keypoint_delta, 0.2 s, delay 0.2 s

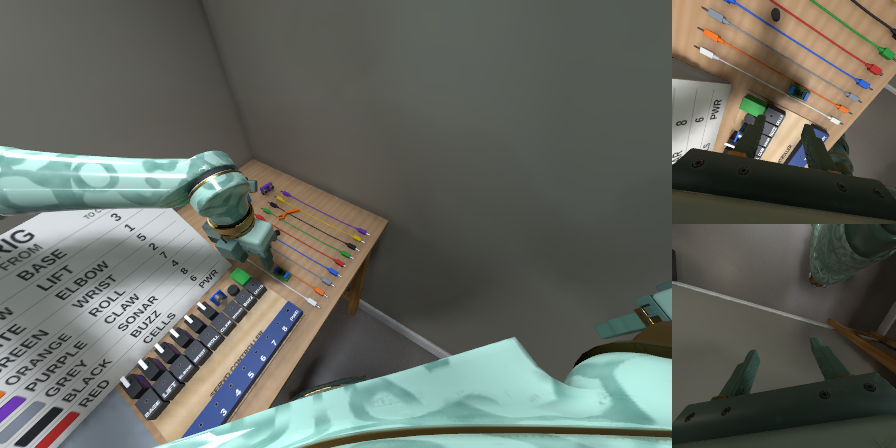R 479 392 87, 0 100 0, -100 0 6, 71. L -169 418 234, -1 100 -1, 95 0 -30, 51. Base. Camera 537, 0 78 62, 100 0 0

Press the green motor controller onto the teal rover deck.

R500500500500500500500500500 L531537520496499490505500513
